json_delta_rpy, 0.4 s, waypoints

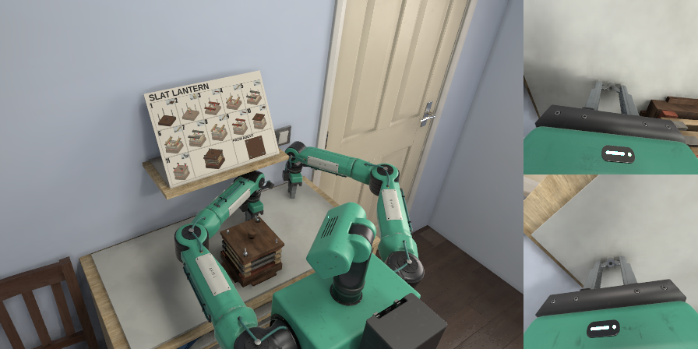R 728 -352 28, 0 0 -100, -93 37 0, 33. L 652 -98 31, -1 0 -100, -100 7 1, 33. Base. Camera -385 572 1139, 67 -46 -58, -54 -84 4

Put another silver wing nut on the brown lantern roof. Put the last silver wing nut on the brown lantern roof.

{"right": {"position": {"x": -24.9, "y": 8.1, "z": 27.0}, "rotation": {"roll": 0.1, "pitch": 0.1, "yaw": 6.1}, "grip": 0.00}, "left": {"position": {"x": 2.9, "y": 20.4, "z": 12.6}, "rotation": {"roll": -0.5, "pitch": 0.2, "yaw": 8.7}, "grip": 0.00}, "base": {"forward": 0.1, "left": 0.0, "turn_left": 0.0}}
